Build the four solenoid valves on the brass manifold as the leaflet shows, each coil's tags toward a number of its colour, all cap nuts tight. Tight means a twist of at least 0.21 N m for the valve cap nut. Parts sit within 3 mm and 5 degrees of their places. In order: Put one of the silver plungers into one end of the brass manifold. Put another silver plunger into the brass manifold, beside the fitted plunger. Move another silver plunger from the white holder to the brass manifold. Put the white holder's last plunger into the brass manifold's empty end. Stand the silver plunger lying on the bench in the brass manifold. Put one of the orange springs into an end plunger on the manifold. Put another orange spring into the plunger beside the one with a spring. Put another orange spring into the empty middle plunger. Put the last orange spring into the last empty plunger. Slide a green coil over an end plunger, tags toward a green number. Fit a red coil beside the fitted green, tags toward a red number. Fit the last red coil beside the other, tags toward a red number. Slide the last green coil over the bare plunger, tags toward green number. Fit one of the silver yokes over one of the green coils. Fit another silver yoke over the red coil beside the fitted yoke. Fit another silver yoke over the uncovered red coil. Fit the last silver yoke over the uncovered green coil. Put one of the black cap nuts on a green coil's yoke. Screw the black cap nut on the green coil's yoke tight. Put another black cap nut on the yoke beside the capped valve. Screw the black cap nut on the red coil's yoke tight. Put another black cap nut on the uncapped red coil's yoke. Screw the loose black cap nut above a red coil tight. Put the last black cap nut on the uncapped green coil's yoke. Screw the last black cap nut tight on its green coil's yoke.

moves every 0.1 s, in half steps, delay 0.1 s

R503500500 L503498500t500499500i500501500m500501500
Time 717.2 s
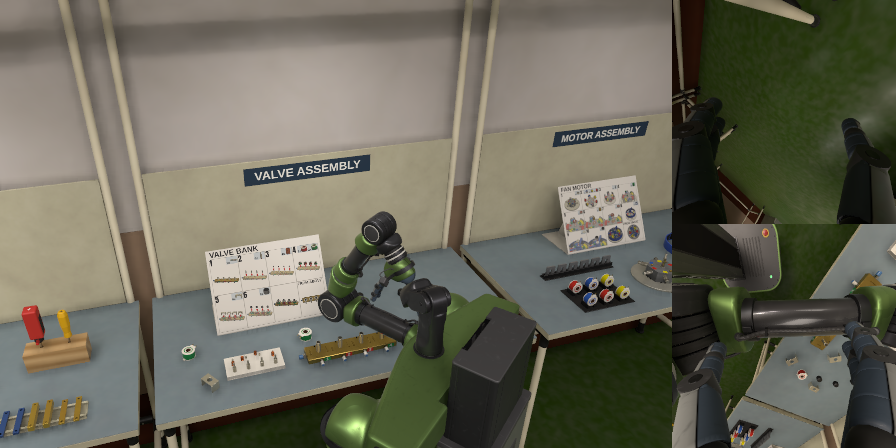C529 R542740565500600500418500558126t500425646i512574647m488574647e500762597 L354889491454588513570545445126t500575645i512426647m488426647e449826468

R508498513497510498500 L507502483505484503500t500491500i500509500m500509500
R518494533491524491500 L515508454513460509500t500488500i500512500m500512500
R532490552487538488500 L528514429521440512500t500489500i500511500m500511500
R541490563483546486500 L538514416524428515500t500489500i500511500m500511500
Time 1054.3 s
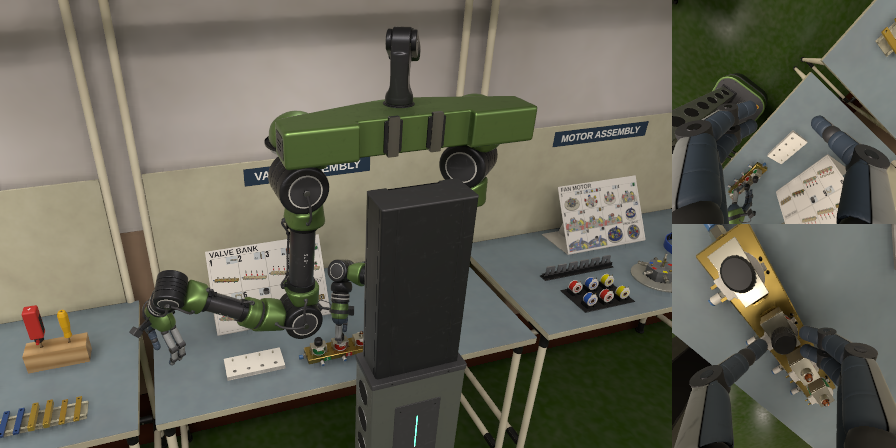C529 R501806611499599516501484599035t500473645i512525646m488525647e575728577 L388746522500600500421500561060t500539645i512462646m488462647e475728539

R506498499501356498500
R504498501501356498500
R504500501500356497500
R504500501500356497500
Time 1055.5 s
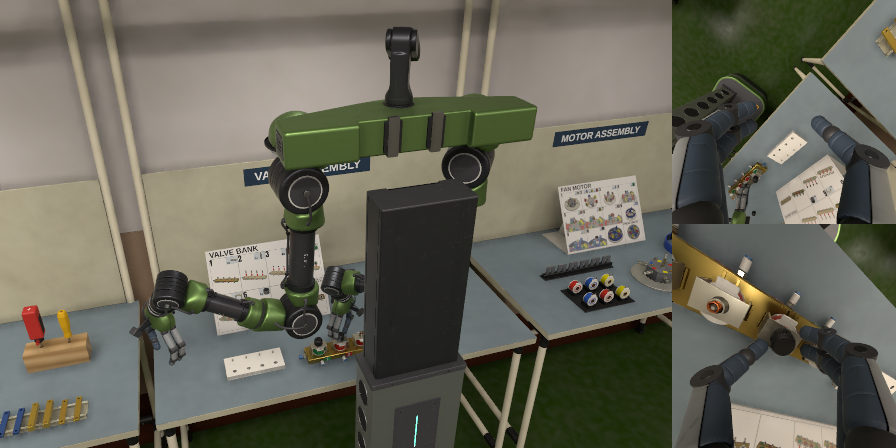C529 R501806612494599485464484408035t500473645i512525646m488526647e577728575 L388746522500600500421500561060t500539645i512462646m488462647e475728539

R501500498502356501500
R500498497502356501500
R500500497502360501500
R498502499500368503500
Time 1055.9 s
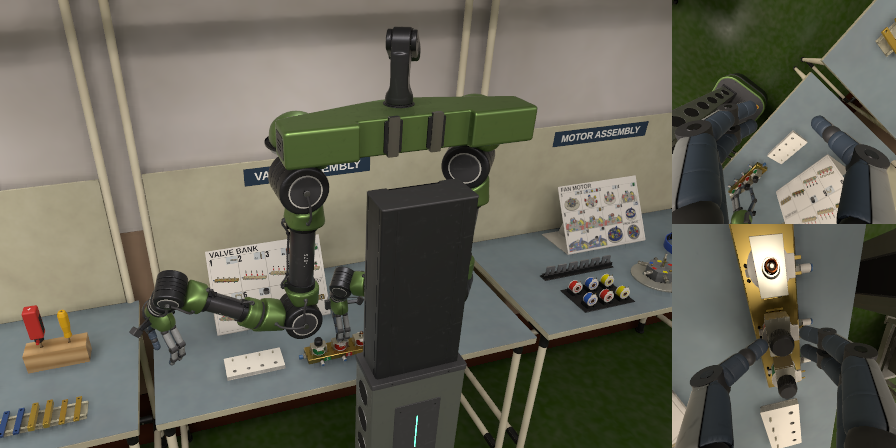C529 R501806611509599486549484414035t500473645i512525646m488526647e583728573 L388746522500600500421500561060t500539645i512462646m488462647e475728539

R498504499500396503500
R499502502502438504500
hold
R503500500
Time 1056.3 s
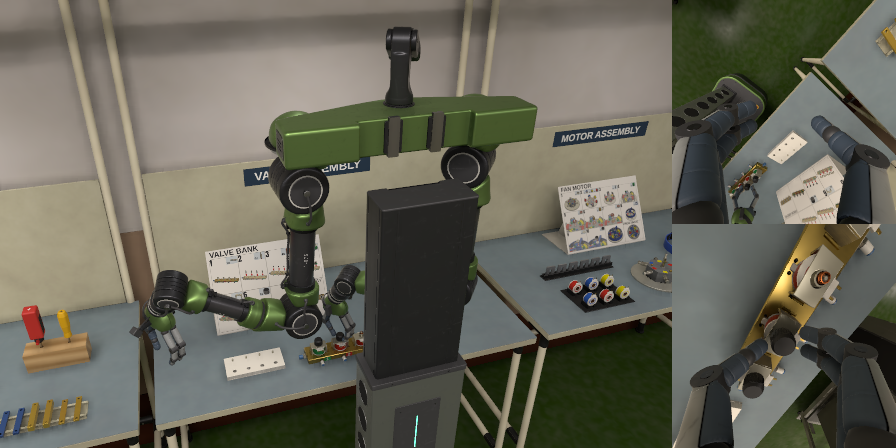C529 R500806612513599492582485445035t500473645i512525646m488526647e584728573 L388746522500600500421500561060t500539645i512462646m488462647e475728539

hold
hold
Rt500504500i500495500m500495500
hold
Rt500504500m500495500
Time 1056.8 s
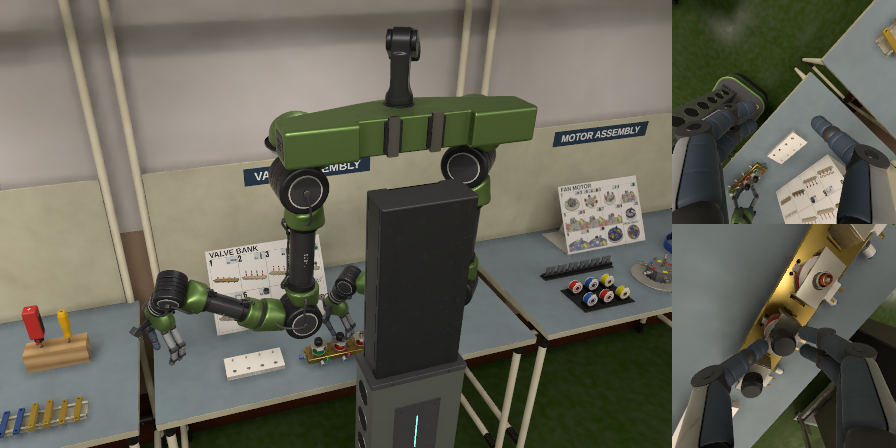C529 R500806612512599492583485446031t500475645i512523646m488524647e584728572 L388746522500600500421500561060t500539645i512462646m488462647e475728539

Rt500504500i500495500m500495500
Rt500504500i500496500m500495500
Rt500499500i500495500m500495500
Ri500495500m500495500
